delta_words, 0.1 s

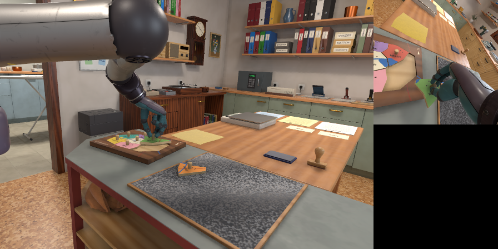R -108 223 765, 0 100 0, 89 0 46, 6, tips 16 37 124, 24 57 125, 6 58 125, -10 42 56, -22 42 51. Camera 330, 1 24 97, 100 -5 0

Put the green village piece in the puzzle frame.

R left 15 down 5 away 25 cw 12 tipright 1 close 6t500508497i499497499m500495498r500500501l500500500
